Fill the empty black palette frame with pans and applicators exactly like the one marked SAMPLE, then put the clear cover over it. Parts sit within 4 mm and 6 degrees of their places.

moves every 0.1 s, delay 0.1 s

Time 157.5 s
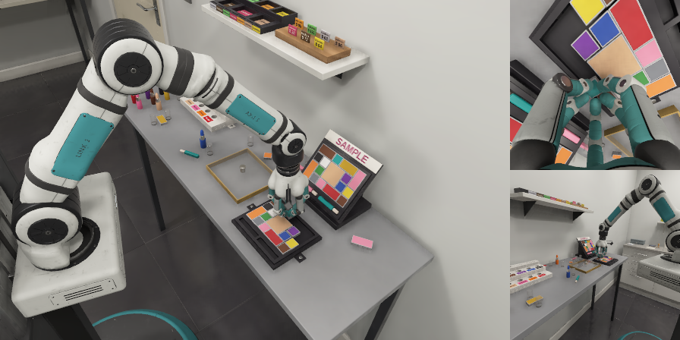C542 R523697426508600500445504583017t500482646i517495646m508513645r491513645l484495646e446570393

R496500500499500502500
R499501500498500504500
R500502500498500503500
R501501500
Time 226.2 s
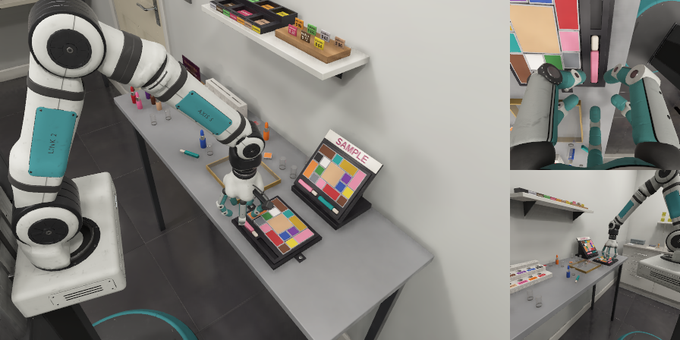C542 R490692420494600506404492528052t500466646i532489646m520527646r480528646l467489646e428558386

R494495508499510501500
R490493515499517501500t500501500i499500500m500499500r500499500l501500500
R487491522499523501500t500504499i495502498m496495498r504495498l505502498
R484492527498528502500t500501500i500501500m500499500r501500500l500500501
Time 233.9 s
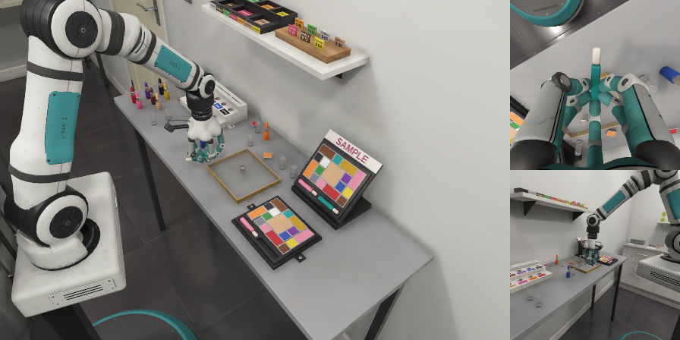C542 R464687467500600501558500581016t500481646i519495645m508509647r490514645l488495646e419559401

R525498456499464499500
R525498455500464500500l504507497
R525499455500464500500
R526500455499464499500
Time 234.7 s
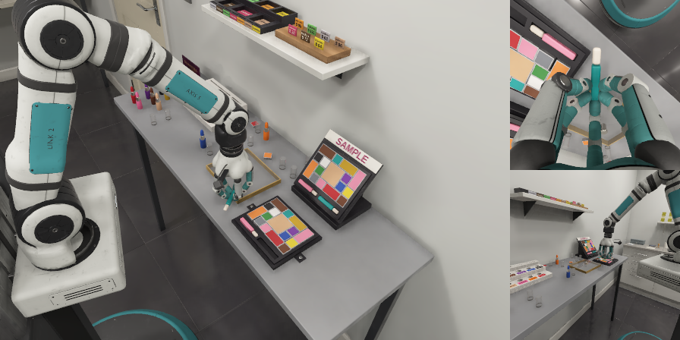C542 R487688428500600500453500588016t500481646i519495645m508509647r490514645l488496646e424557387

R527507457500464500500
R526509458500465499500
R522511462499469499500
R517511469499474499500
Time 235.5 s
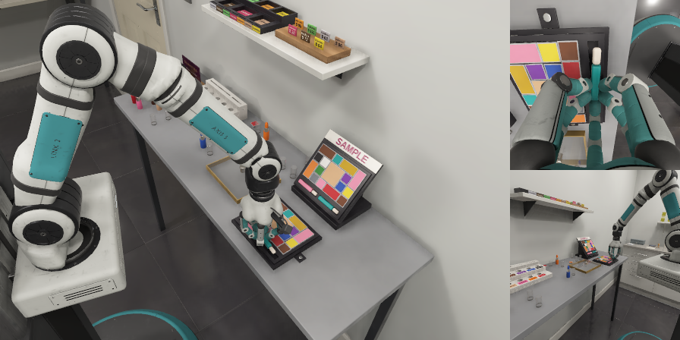C542 R504695401500600500405500531016t500481646i519495645m508509647r490514645l488496646e435560382

hold
hold
R499499499
Ri496496499r504495497l504506497
R499501501503499500500
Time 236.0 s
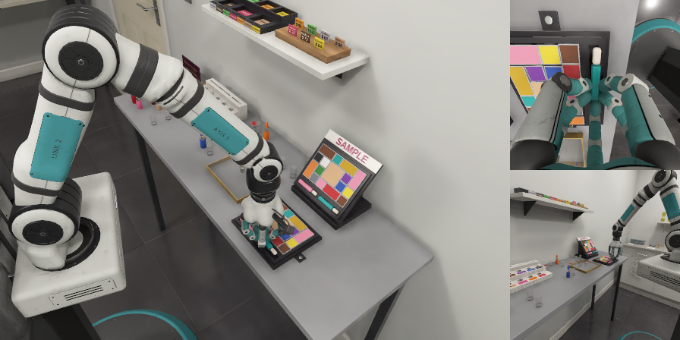C542 R504695401500600500405500530016t500481646i519495645m508509647r490514645l488496646e435560382

R499503502505498501500
R499504501504498501500
R499503500503499501500
R498502500
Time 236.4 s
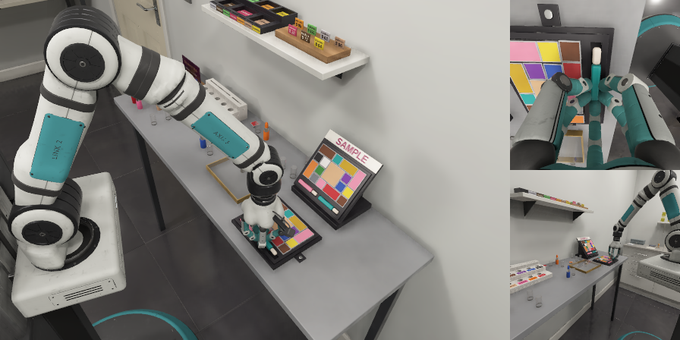C542 R504697402498600505404497528016t500481646i519495646m508509647r490514645l488496646e436561381

R499500499
hold
hold
R500502499502500500500
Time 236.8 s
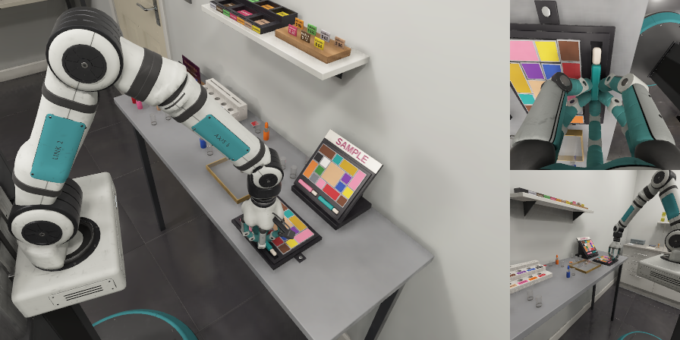C542 R504697402498600506404496528016t500481646i519495646m508509647r490514645l488496646e437561381

R500504499503500501500
R501503498
R501501498
R500501498
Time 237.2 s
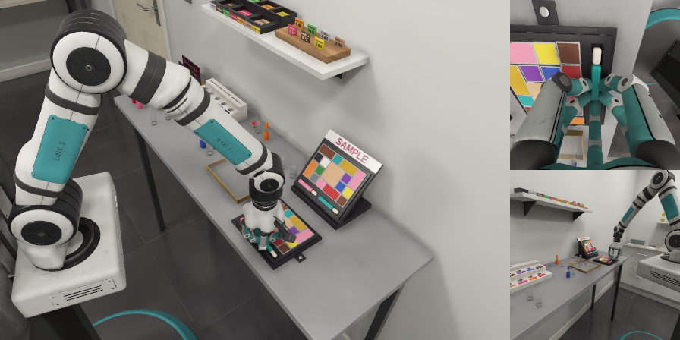C542 R504699402497600508404495528016t500481646i519495646m508509647r490514645l488496646e438562381

Ri497497499m494497496r503496497l503504497
Rt500501499i499499500m498499499r501499499l501501499
Rt500499500i501500500m500501500r500501500l499500500
hold
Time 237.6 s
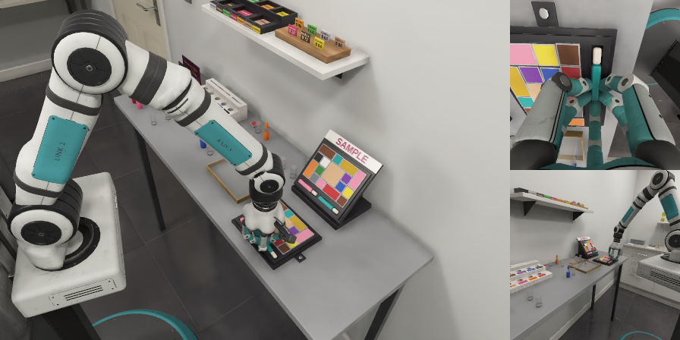C542 R504699402497600508404495528018t500480646i520496646m508509647r489514645l488495646e438562381

Rt500499500i501499500m500501500r499501500l499500500
Rt500498500i501498500m500501500r499501500l499500500
Rt500496500i503498500m502503500r498503500l497500500
Rt500495500i504497500m502504500l496499500
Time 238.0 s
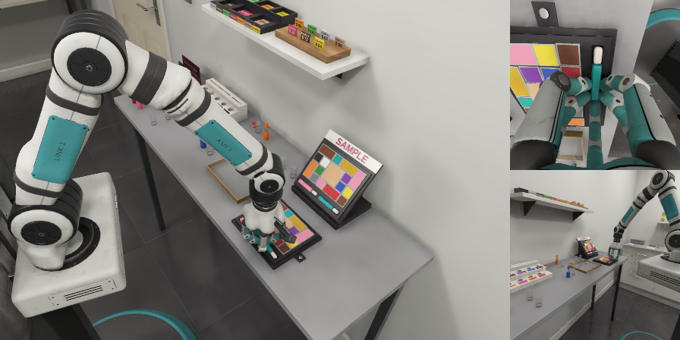C542 R504699402497600508404495528021t500478646i521495646m509510647r488516645l486495646e438562381

Rt500495500i504497500r499501500
Ri503499500m501502500
Rt500496501i503499500m501502500r499501500l497499500
R500498500t500494501i505498501m504506500r498503501l493498500
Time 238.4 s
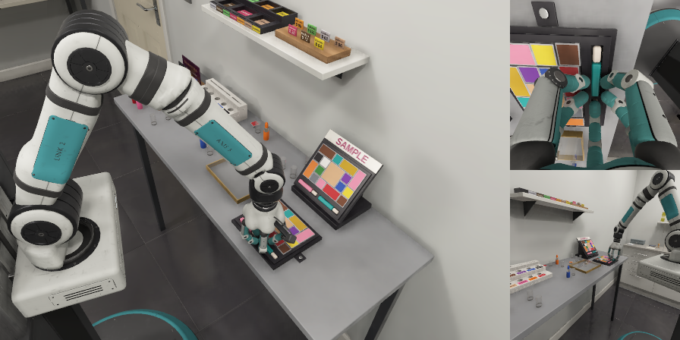C542 R504699402497600508404495528027t500474646i524493645m511514647r487517645l483494646e438562381

R500496500m505508500r497504501l492498500
R500494499t500490501i506497501m506510500r496506501l490497500
R500493499t500492502i503498501m504506501r497504501l494499501
R499489499t500496500i505498500m504506500r496505500l493498500
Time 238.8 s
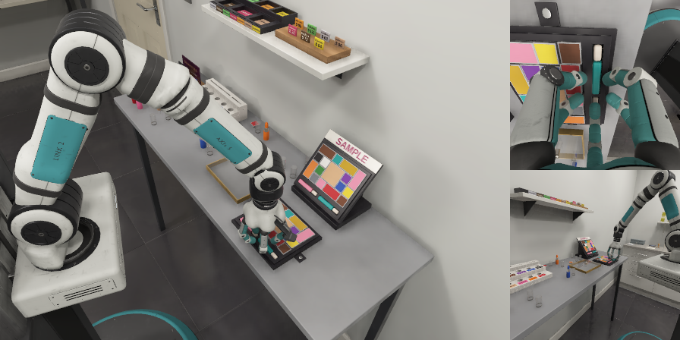C542 R504697402497600508404495528045t500465647i530490646m516523647r484522646l473491646e437561380

R499486499i504498500m504505500r497505500l494498500
R499486499t500501499i503499500r497504500
R499489499t500501500i501500500
R499494499t500501500i499500500
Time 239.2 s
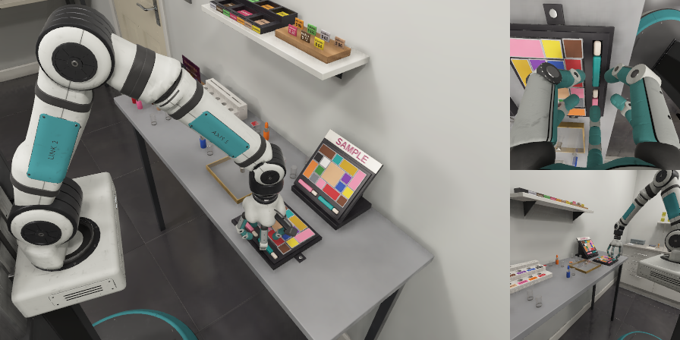C542 R504692402497600508404495528052t500465646i533489646m520527647r480527646l468489646e434560380

R500498499
hold
hold
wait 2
R497496505t500503500i497501500m498497500r502498500l502501500
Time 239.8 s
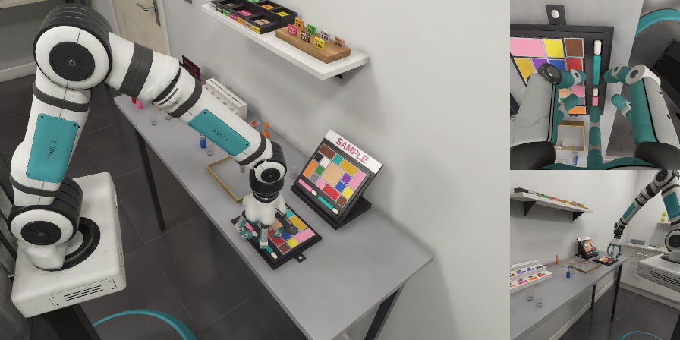C542 R504691402497600508404495528052t500465646i533489646m520528647r480527646l467489646e434560380

R495493513t500505500i496502500m497497500r502497500l504501500
R494492525t500504500r502497500
R493493536500501500500t500502499i496502499m497496498r503496499l504501499
R490495545499501500500t500501500i499500500m499499500r501499500l500501500
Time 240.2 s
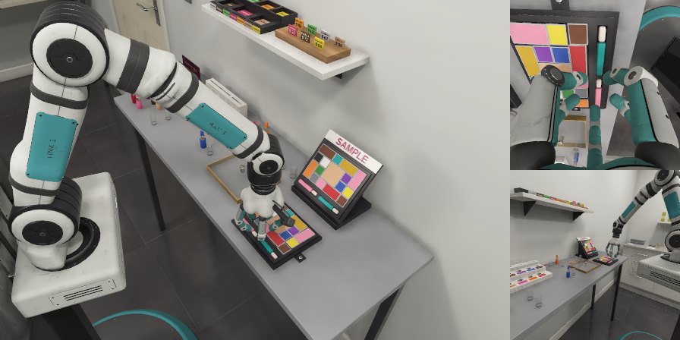C542 R503689410497600508404495528045t500470646i529491646m518525647r482525646l471490646e431559383

R488497550498501499500t500501500i499500500m499498500r501499500l501501500
R487498552498501499500t500504499i495502498m497495498r503496498l505502498
R487498552498501499500t500500501i500500501m501501500r500501500l500500501
R488498551498501499500t500499501
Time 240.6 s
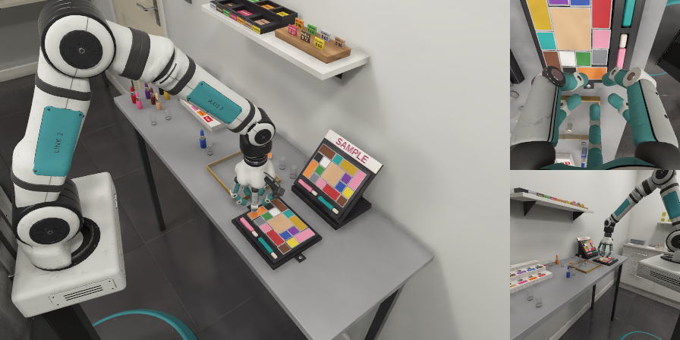C542 R497688433498600504404497530038t500472646i526492645m516521645r484522645l473492645e431560392

R488498550498501499500t500498501i503499501
R488498550498501499500r499501501
R488498549499501499500
R490499542500501500500
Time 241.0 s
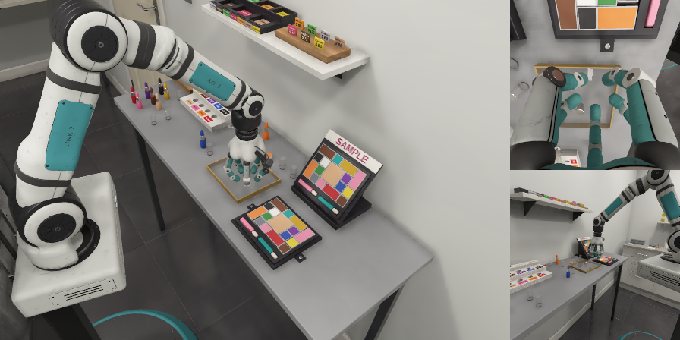C542 R492687456500600500405500531044t500470647i528491646m518524646r483524646l472491647e431564402

R493499534
R495498524
R496498515
R498499506500500500500
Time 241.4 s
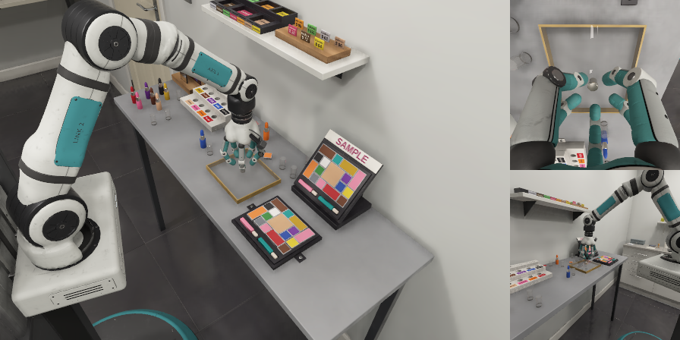C542 R489687470500600500405500532044t500470647i529491646m518524646r483524647l472491647e431567408

R499499500
hold
hold
R500509498t500502500i499500500m499499500r501498500l502501500
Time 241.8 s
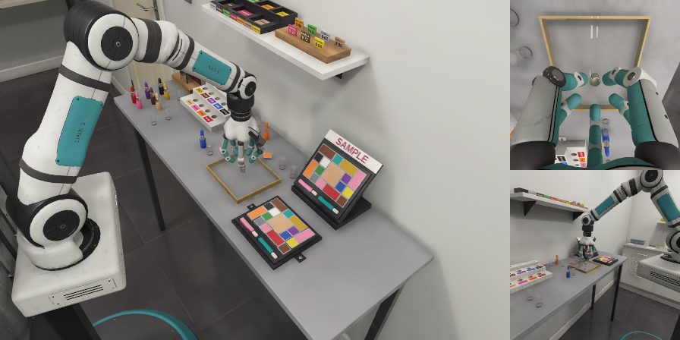C542 R489687471500600500405500532044t500470647i529491646m518524646r483524647l472491647e432567408

R500518498t500505500i496501500m498497500r503496500l505501500
R500519498
R499514498i496501500m497497500
R499509499t500503499i496501499m498497499r503496498l505502498
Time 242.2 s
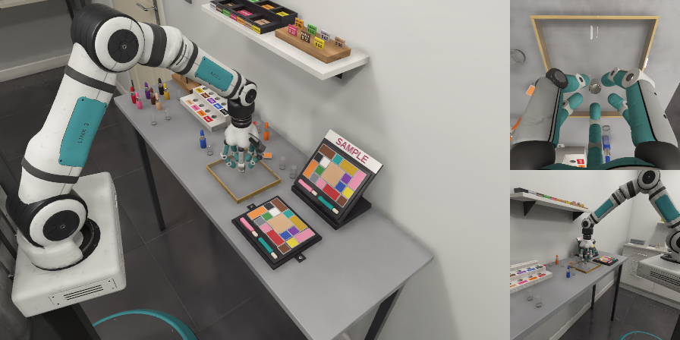C542 R489694470500600500405500532036t500475647i526492646m516522646r485521647l476492647e434570411

R499506499t500501500i498501500m499498500r500499500l501500500
Rt500499500
Rr499501501
Rt500502500i499500500r501499500l501501500
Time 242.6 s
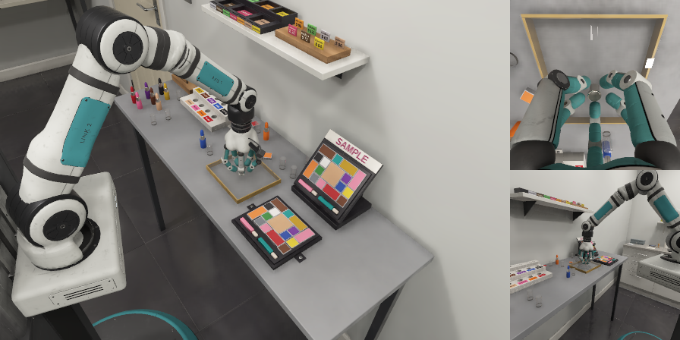C542 R489697470500600500405500532033t500475647i523493646m515520646r486519647l477492647e435571412

R500500499t500505500i496501500m498497500r503496500l505502500
Rm497497500
Rt500505500i496501500m497497500r503496500l505502500
R499499499t500505500i495502500m497497500r503496500l505502500
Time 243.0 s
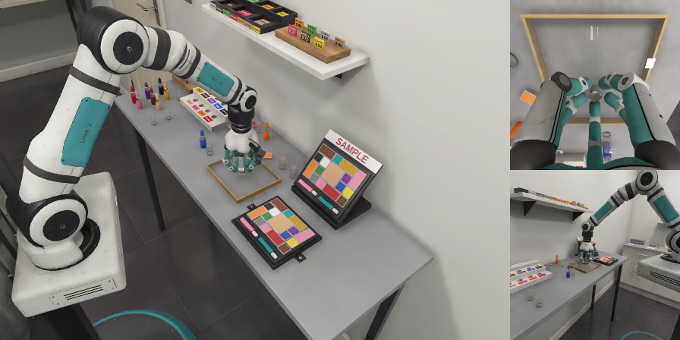C542 R489697470500600500405500532025t500480647i520494646m513517646r488516647l482494647e435571412

Rt500505500m497496500r503496500l505502500
Rt500505500i495502500r503496500l505502500
Rt500499500i495501500m497496500r503496500l506502500
Ri499500499m497496500r501499499l501500499
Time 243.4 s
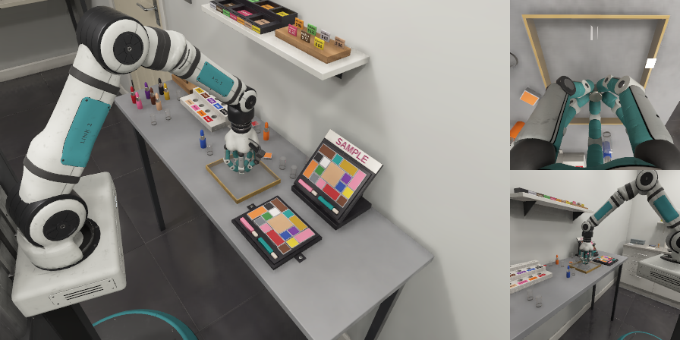C542 R489697470500600500405500532017t500484647i516495647m510514647r490513648l485496648e435571412

Rt500505497i494502497m497496497r504495496l507502496
Rt500512495i487504492m493490493r509488492l514504491
R500499499t500517492i480507487m489484487r513483487l521507486
Rt500514492i480507486m489484487r512483487l520507486
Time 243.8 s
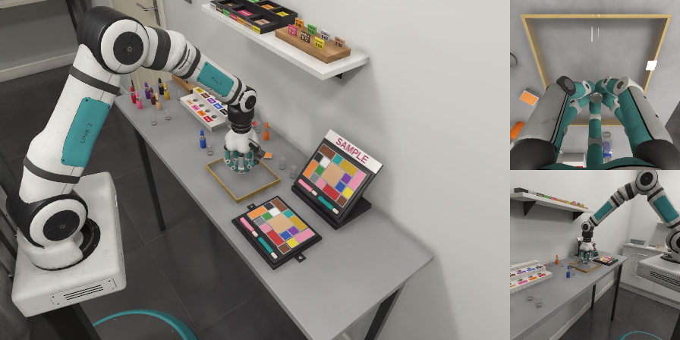C542 R489698470500600500405500532011t500487646i514495646m509512646r493511646l488496646e435571412

Rl519506487
Ri481506487
Ri481506488m489485489
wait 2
R500493499500501500500
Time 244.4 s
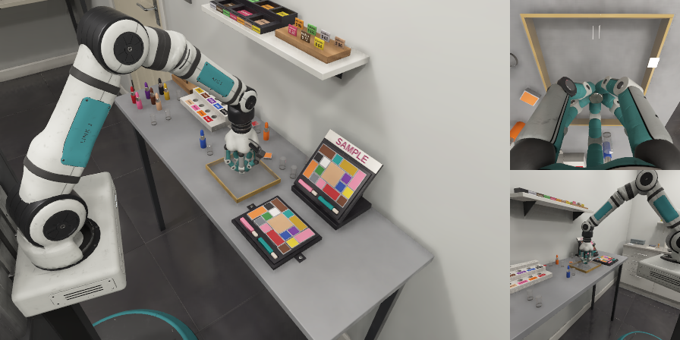C542 R489698470500600500405500532011t500487646i514496645m508512645r493510646l489497646e435571412

R500486496
R503480486501501500500
R507478475500502500500
R513482464
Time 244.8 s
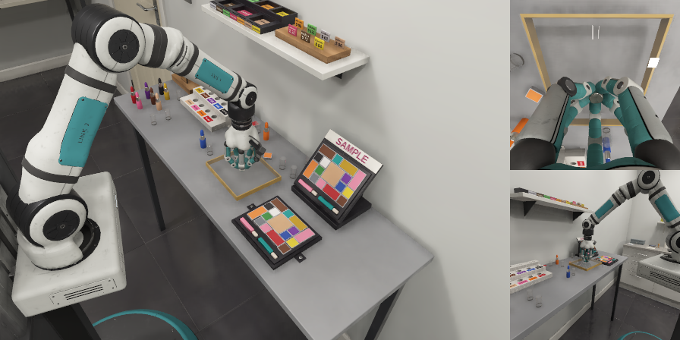C542 R490691467500600500406500533011t500487646i514496645m508512645r493510646l489497646e433567407

R516489457500501500500
R519494453500500500500
R521497452500498500500t500513492i481507488m490485489r512484487l518507488
R522499452
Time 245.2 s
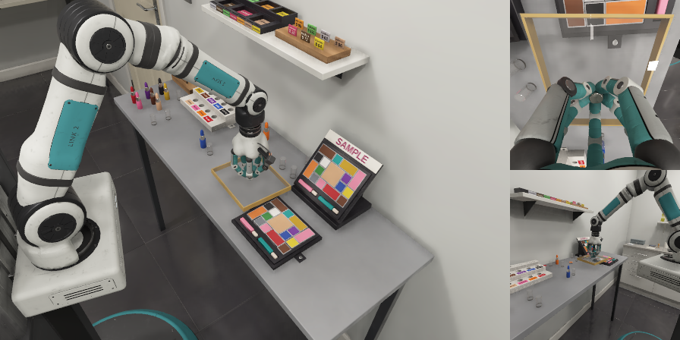C542 R498687448500600500406500534011t500487646i514496645m508512645r493510646l489497646e433563397

R521500452499498500500
R520499452
R519499454500498500500
R516500460
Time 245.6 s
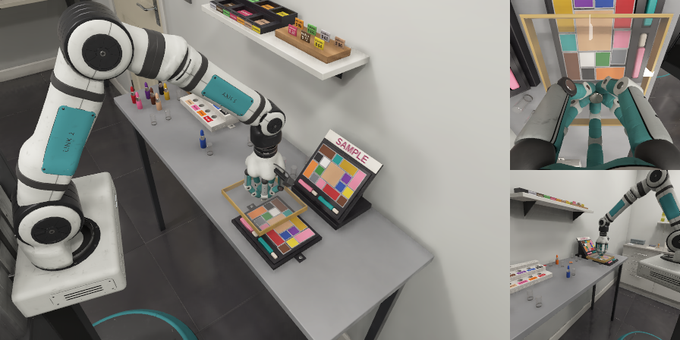C542 R508688427500600500405500531011t500487646i514496646m508512645r493510646l489497646e436563390

R512500468
R508500478
R505500487
R502499493
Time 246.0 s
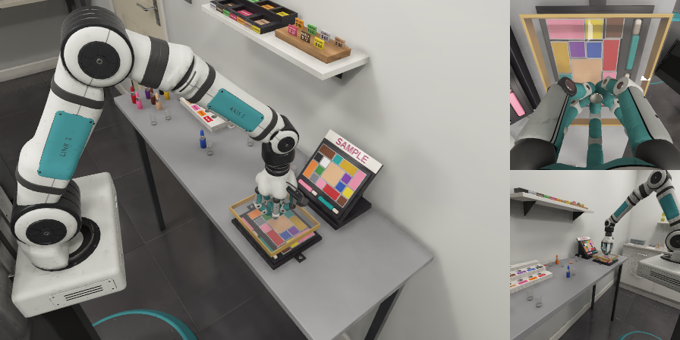C542 R513688415499600501405499531011t500487646i514496646m508512645r493510646l489497646e438563386

Ri481508487
hold
hold
hold
R501507499501499499500
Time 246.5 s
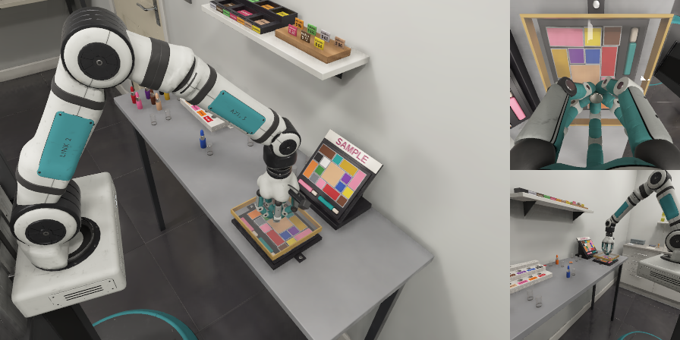C542 R514688414500600500405500531011t500488645i514496645m508512645r493510646l489497646e438563386

R502514499
R502513499501500499500
R500508499
R499505499
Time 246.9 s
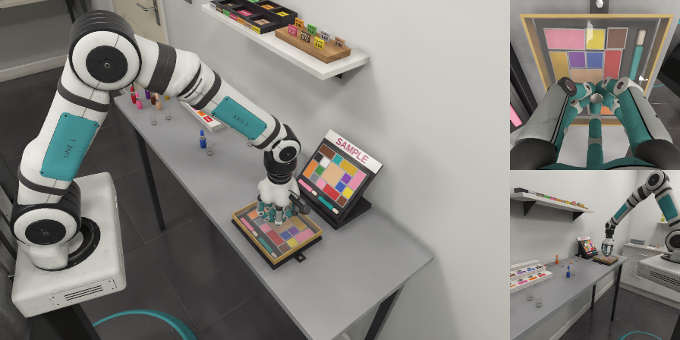C542 R515693414501600501405500530011t500488645i514496645m508512645r493510646l489497646e441565387

R499505499
R500503499i481508487m490486490r513484487l517506489
R500501499
hold
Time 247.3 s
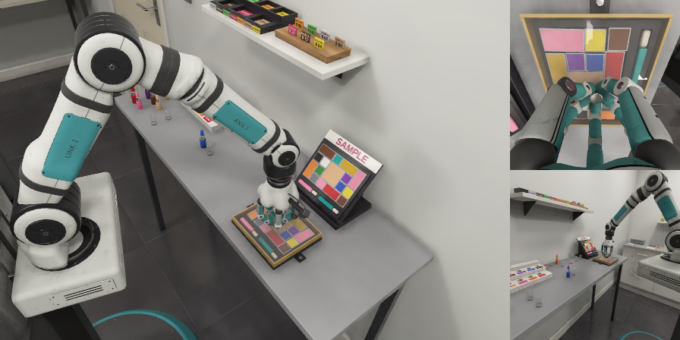C542 R515696414501600502405500530011t500488645i514496645m508512645r493511646l489497646e442565387

R499498499t500510494i486506491m492489493r510488491l513505492
Rt500504498i495502497m497496497r504496497l505502497
Rt500499500i501500500m501500500r499500500l499500500
hold
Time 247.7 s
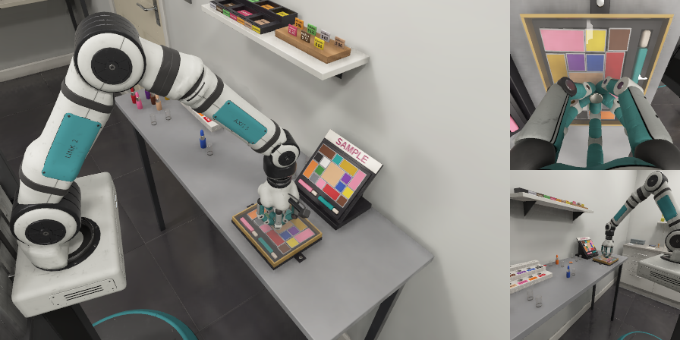C542 R514695414501600502405500530014t500486646i515496646m509513646r492512646l487497646e442565387

Rt500499500m500500499r500500499
Ri500500499m500500499r500501499l500500499
Rt500497499i502499499m501502499r499502499l498499499
Rt500492500i507498500m505506500r495506500l491497500
Rt500489500i511496500m507510500r493509500l487495500
